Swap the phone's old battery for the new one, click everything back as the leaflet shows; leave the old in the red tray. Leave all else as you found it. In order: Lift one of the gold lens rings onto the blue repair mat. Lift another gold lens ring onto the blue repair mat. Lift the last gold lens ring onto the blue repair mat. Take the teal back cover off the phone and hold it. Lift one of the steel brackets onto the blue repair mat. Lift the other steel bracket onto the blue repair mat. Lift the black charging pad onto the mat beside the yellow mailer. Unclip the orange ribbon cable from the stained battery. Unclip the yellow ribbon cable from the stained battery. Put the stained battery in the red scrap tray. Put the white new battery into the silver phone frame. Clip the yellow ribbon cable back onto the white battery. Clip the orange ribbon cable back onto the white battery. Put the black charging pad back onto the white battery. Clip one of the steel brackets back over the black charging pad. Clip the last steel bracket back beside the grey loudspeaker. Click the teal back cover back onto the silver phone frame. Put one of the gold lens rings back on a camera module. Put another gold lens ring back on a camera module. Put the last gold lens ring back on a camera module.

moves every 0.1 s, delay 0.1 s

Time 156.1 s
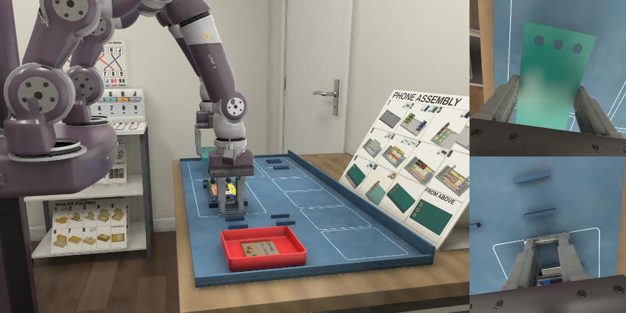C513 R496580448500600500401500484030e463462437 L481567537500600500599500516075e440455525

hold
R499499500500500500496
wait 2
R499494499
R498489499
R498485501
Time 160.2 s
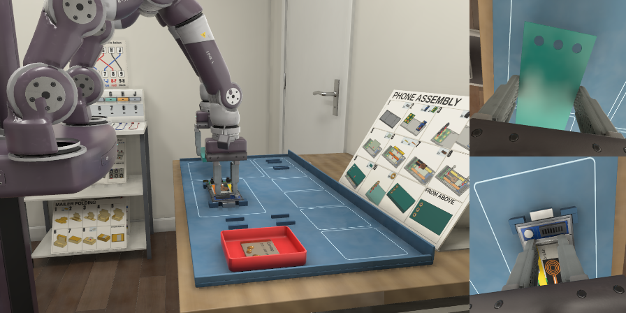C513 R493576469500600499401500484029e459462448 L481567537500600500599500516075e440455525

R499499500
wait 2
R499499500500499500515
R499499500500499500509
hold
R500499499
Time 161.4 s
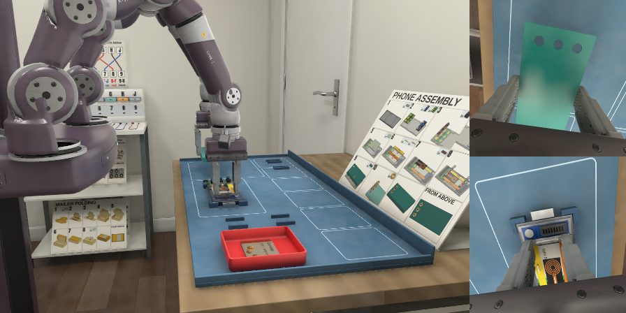C513 R493576469500600499401500483038e459462448 L481567537500600500599500516075e440455525

R500475497
R501472494500500500506
R503472488
R503474480500500500510
R504476474
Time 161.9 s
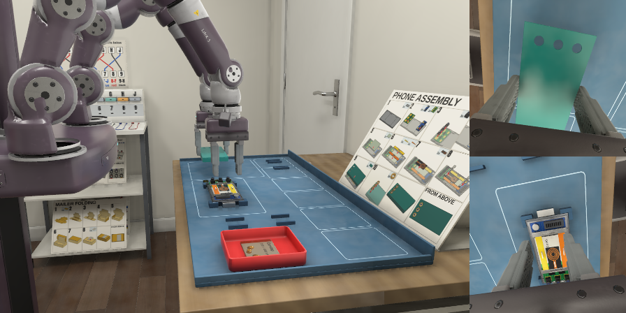C513 R494562465500600500401500483050e453454443 L481567537500600500599500516075e440455525

R504478471500501500507
R505480470
R505480470499500500507
R505481472
R504483475500500500506
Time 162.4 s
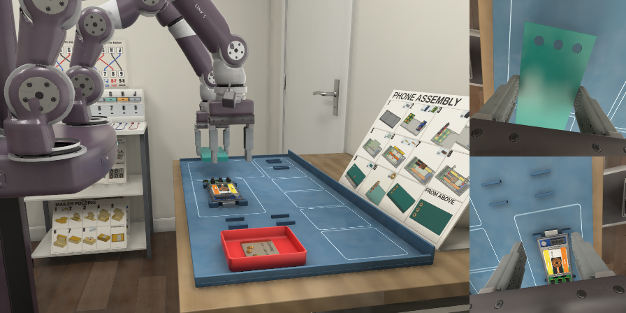C513 R497551450501600500401501483064e448447433 L481567537500600500599500516075e440455525

R502486478
R501489482
R500494489
R500498496499500500500
hold
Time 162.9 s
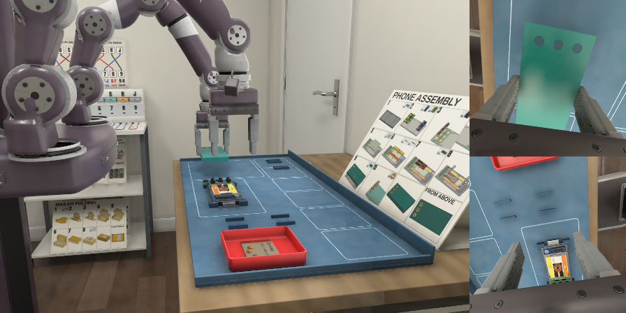C513 R498546441501600501401501483070e445444427 L481567537500600500599500516075e440455525

R499499500
L499499499
L500499494
L501499489
L501499484
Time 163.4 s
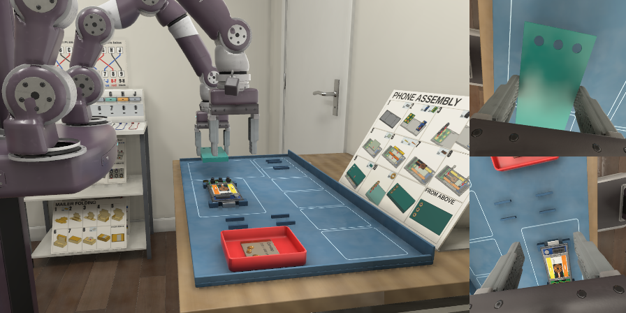C513 R498546441501600500401501484070e445444428 L482567534500600501599500517075e440454523

L501500481
L502500480
L503499479
L503499477
L503500476
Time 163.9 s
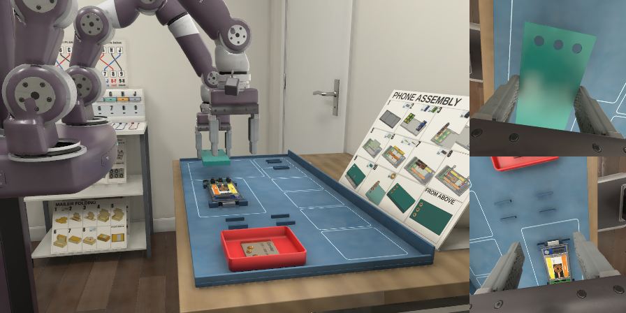C513 R498546441501600500401501484070e445444428 L483567524500600501599500517075e441454518

L504500475
L505499474
L506499473
L506499473
L505499472
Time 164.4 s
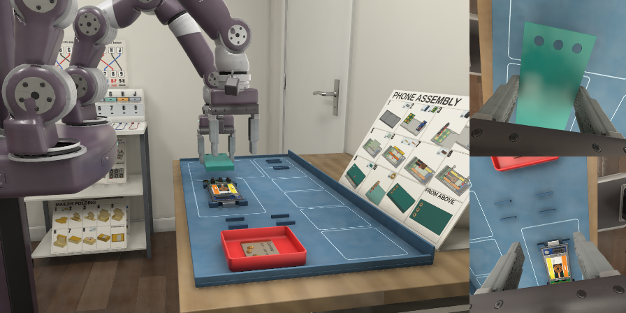C513 R498546441501600500401501484070e445444428 L486567511500600501599500516075e443455512

L504499471
L503500471
L503500472
L504500472
L503500473
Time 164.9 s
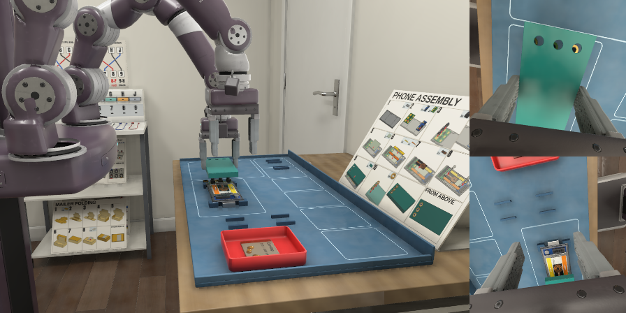C513 R498546441501600500401501484070e445444428 L488567496500600501599500517075e444457504

L503498475
L503497476
L503499478
L503502480
L503508485
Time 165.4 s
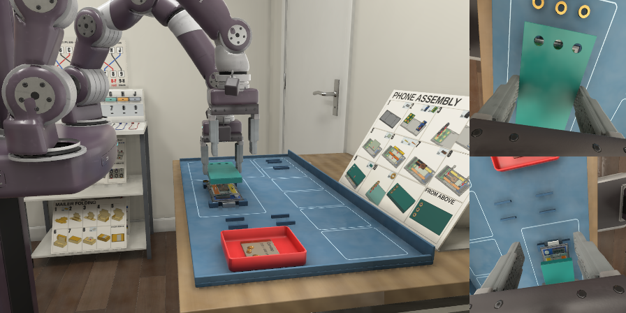C513 R498546441501600500401501484070e445444428 L490567483500600501599500516075e445458497

L502513490
L501514495
L500512499
L499508500
hold
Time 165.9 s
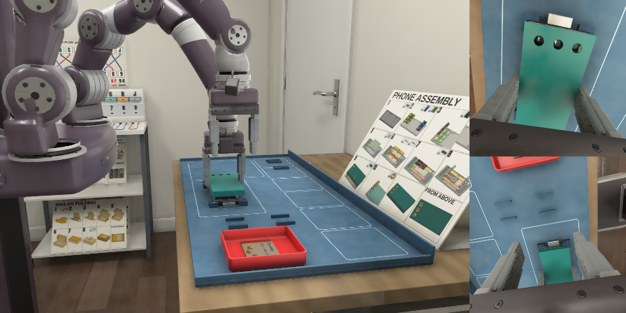C513 R498546441501600500401501484070e445444428 L491574479499600500599500516075e449463493

hold
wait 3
L499499501
L499499502
hold
hold
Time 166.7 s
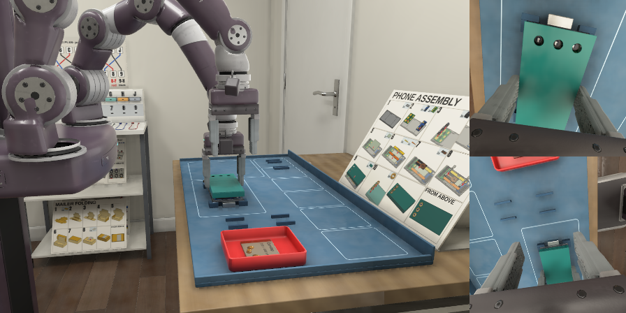C513 R498546441501600500401501484070e445444428 L491574479500600500599500516075e449464493

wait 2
L499500500
L498501500
L498502500
hold
L499500500
hold
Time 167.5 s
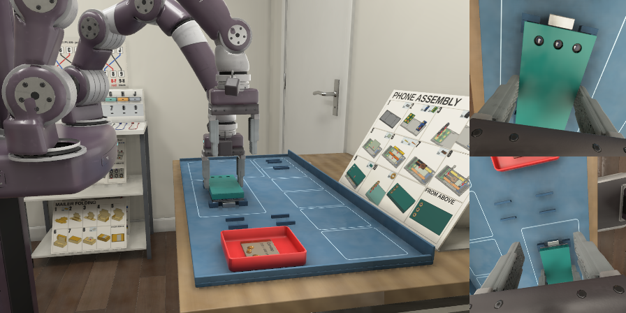C513 R498546441501600500401501484070e445444428 L491575479500600500599500516075e449464493

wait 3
L499500501
L499501501
L499501501
L499501500
L499501500
hold
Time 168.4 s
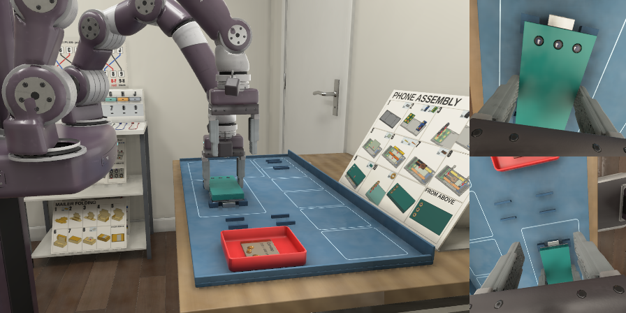C513 R498546441501600500401501484070e445444428 L491576479500600500599500516075e450464493

hold
hold
L499500501
L499502501
L499502500
L499502500
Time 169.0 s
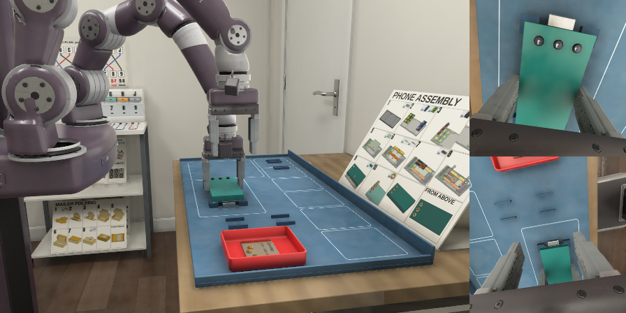C513 R498546441501600500401501484070e445444428 L491577479500600500599500516075e450465493

L499503501
L499504501
hold
hold
L499503501
L500501501
L500500501
L500499501
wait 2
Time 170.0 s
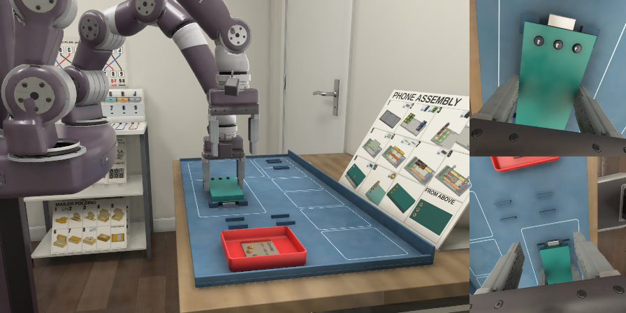C513 R498546441501600500401501484070e445444428 L491577479500600500599500516075e450465493

L499499501
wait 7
L499499501500500500514
L499499501500500500513
hold
L499499500
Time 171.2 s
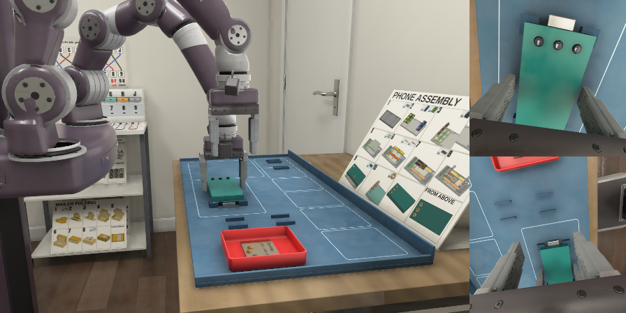C513 R498546441501600500401501484070e445444428 L491577480500600500599500516088e450465493

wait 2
L499498500
L499493500
L499487500
L499484500
L500484501500499500500
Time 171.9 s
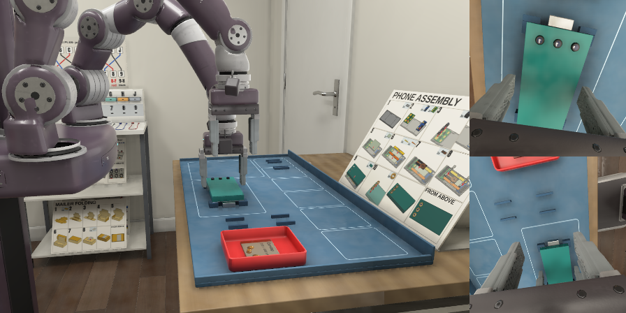C513 R498546441501600500401501484070e445444428 L491572479500600500599500516088e448462494

L500488504500492500500
L500492506500485500500
L500495508500481500500
L501496509500481500492
L501497511500481500500
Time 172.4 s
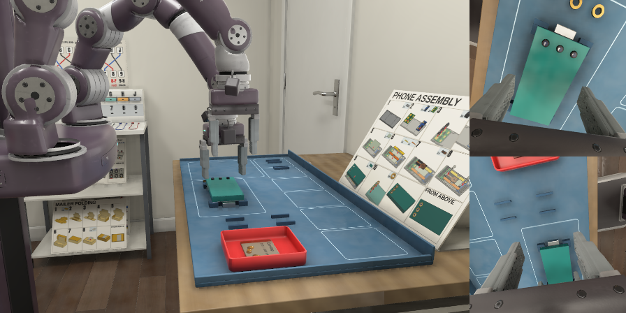C513 R498546441501600500401501484070e445444428 L492568483500600500591500541083e447460496

L500497512500481500488
L500498514500481500500
L500499515500481500491
L500500515501481500500
L501500516501481500491
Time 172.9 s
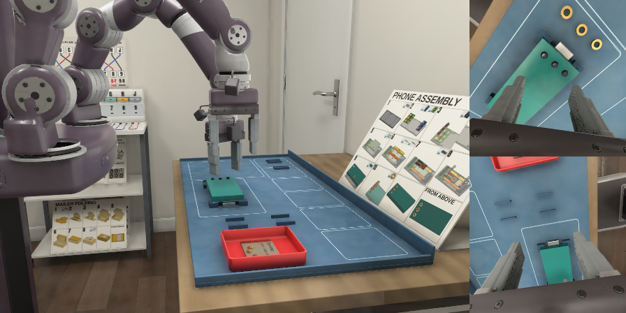C513 R498546441501600500401501484070e445444428 L492568489500600500574500568062e447459499

L501499517500481500500
L500499519500481500491
L500499518500481500500
L500498517500481500491
L501499517501481500500
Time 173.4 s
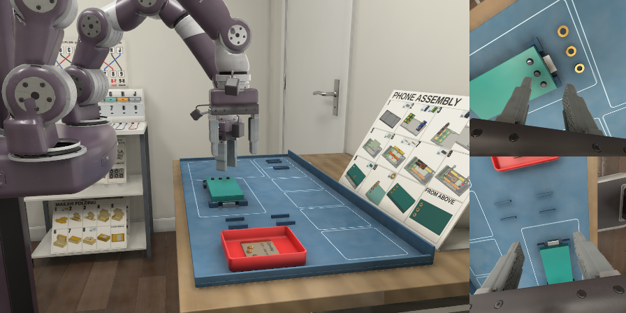C513 R498546441501600500401501484070e445444428 L493568499499600500542501591035e447459505

L501499517501481500492
L501499517500481500500
L500500517500481499500
L500503516501481499500
L500505514501481500500
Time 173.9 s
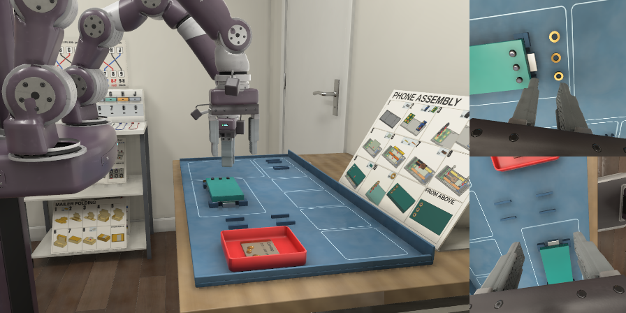C513 R498546441501600500401501484070e445444428 L494568507500600500511500599027e447459509

L501509511500481500500
L501512507500483500503
L500513503500489500500
L499512501500496500496
L499511500
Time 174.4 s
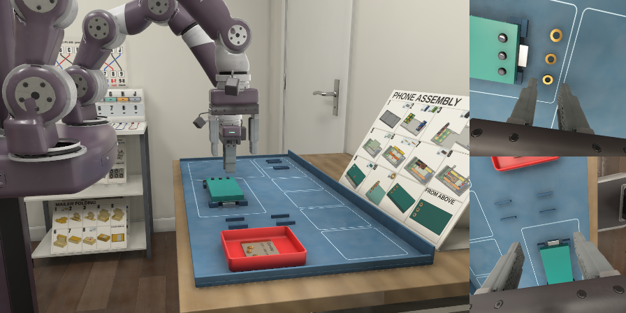C513 R498546441501600500401501484070e445444428 L494574511499600500483500599029e451462512

L498510500
L498509499
L499507500
L499504500
hold
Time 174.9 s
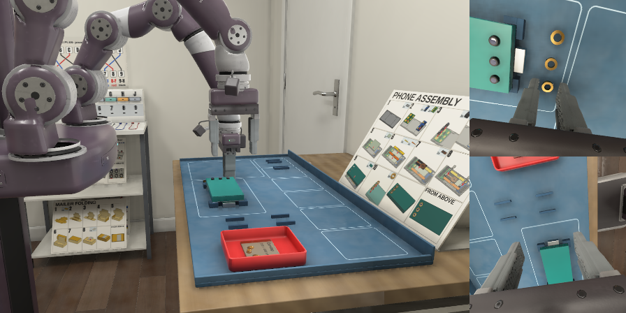C513 R498546441501600500401501484070e445444428 L494579512499600500483500599026e453465512

hold
hold
L499500499500500500497
L499501499500500500495
L499502499
L499502499
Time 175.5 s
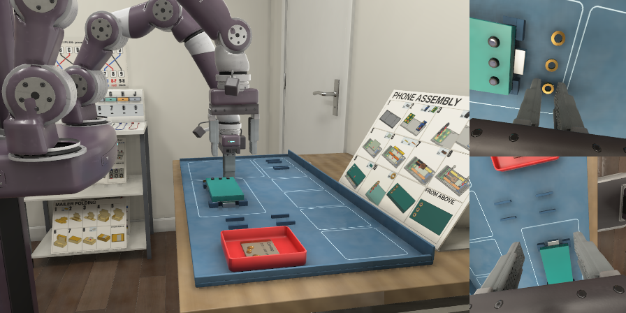C513 R498546441501600500401501484070e445444428 L494580511499600500483500599021e453466511

hold
hold
hold
L499499500500500499495
hold
L499499500500500500495
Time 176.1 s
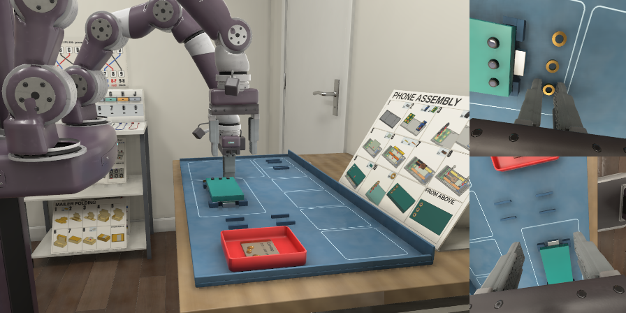C513 R498546441501600500401501484070e445444428 L494580511500600500483500599016e453466511

L499499500500500500495
hold
L499499500500500500495
L499499500500500500504
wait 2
L499499499500500500514
L499499499500500500505
hold
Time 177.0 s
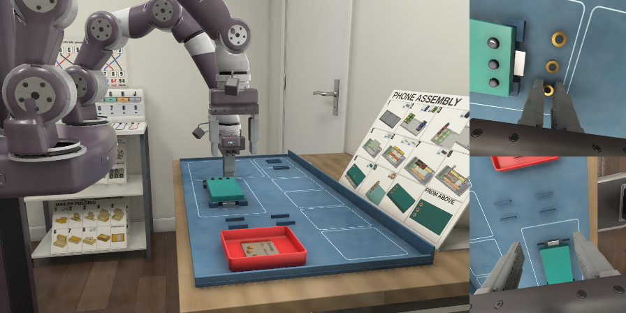C513 R498546441501600500401501484070e445444428 L494580511500600500483500599024e453466511

hold
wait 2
L499501501
hold
L499501501
hold
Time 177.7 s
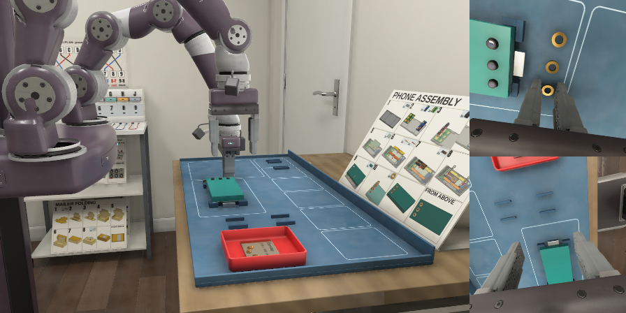C513 R498546441501600500401501484070e445444428 L494581511500600500483500599020e454467511

L499499500
hold
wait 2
L499499500500500500497
L499499500500500500496
L499499500500500500497
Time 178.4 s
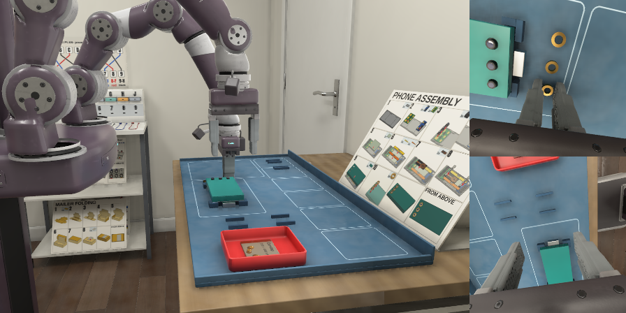C513 R498546441501600500401501484070e445444428 L494581511500600500483500599016e454467511

hold
L499499500500500500497
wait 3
L499495500500500500494
L499489500
L499485500500500500494
L499483500
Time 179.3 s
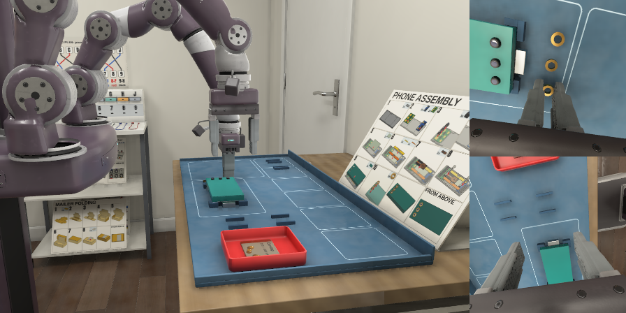C513 R498546441501600500401501484070e445444428 L494577511500600500483500599015e452464511

L499482497
L500482492
L500488485
L500496479
L500499477
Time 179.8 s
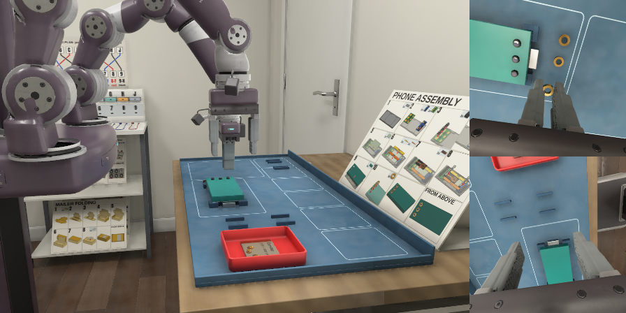C513 R498546441501600500401501484070e445444428 L494571507499600500483500599015e449460510

L500499478
L499499480
L499501482
L499504488
L499507494
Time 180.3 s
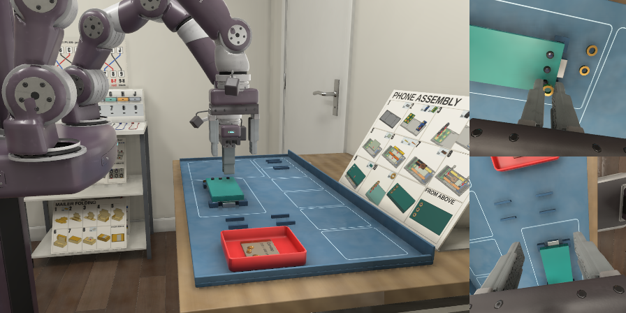C513 R498546441501600500401501484070e445444428 L494571496499600500483500599015e449461503

L499505498
hold
hold
hold
L499500501
L500500502
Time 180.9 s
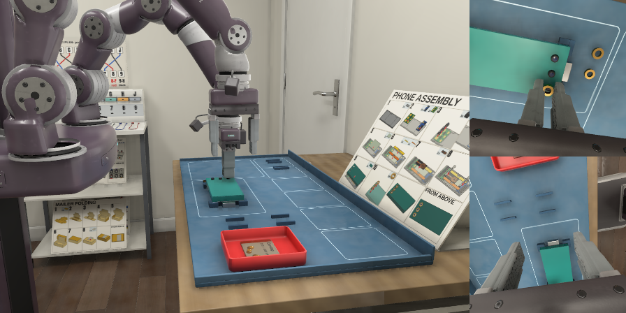C513 R498546441501600500401501484070e445444428 L494573495499600500483500599015e450462502

hold
L499499501
hold
hold
L499500499
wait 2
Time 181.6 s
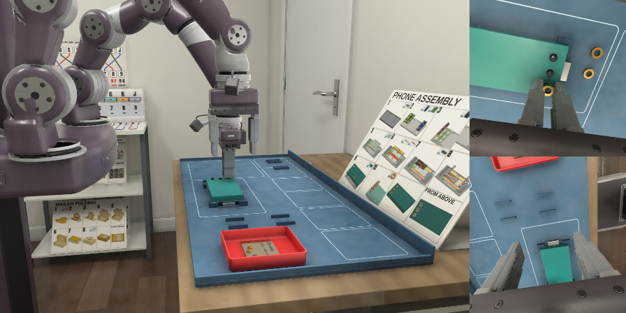C513 R498546441501600500401501484070e445444428 L494573495499600500483500599015e450462503

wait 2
L498499500
L498500500
hold
L499501500
hold
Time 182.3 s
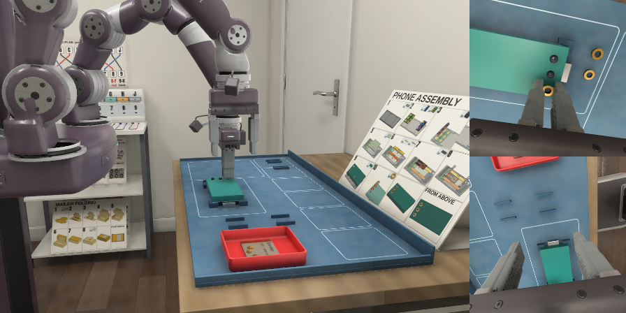C513 R498546441501600500401501484070e445444428 L494573495499600500483500599015e450462503

L499499500
hold
hold
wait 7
L499500500
L499501500
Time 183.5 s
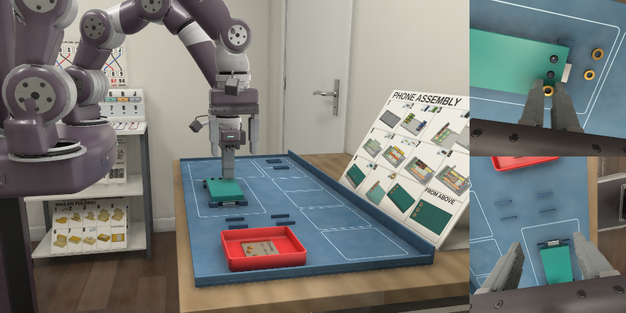C513 R498546441501600500401501484070e445444428 L494573495499600500483500599015e450462503

L499501501
hold
hold
L499500500
L499501500
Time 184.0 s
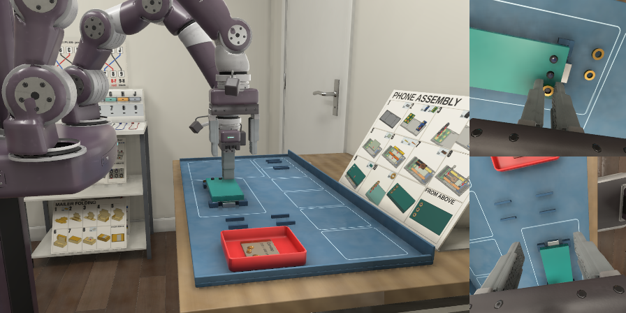C513 R498546441501600500401501484070e445444428 L494574495499600500483500599015e450463503

L499502500
L499502500
L498502500
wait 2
L499502500
L499501501
L499500501
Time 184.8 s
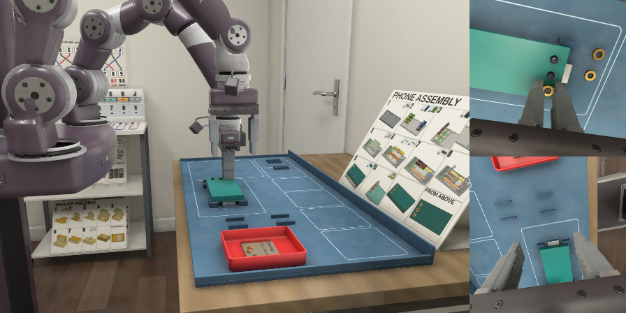C513 R498546441501600500401501484070e445444428 L494574495499600500483500599015e451463503

hold
hold
L499499500500500500515
L499499500501500500510
hold
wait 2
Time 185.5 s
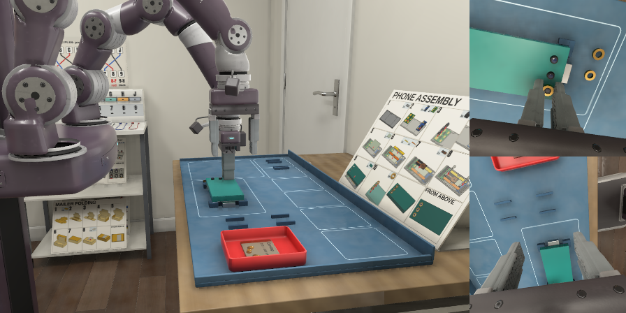C513 R498546441501600500401501484070e445444428 L494574495499600501483499599015e451463502

hold
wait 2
L499495501
L498490502
L496490506
L493493511
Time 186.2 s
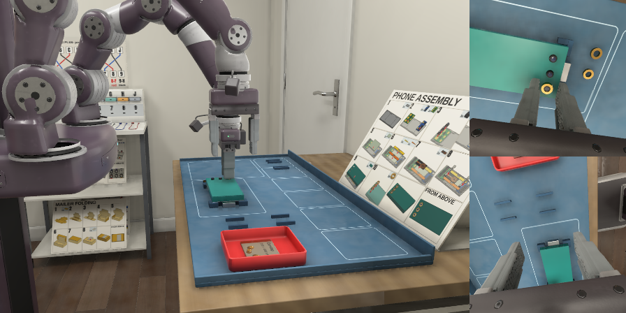C513 R498546441501600500401501484070e445444428 L494573496499600501483499599025e450462503

L491496516
L490498518
L489500518
L490500519
L491502518500500500500
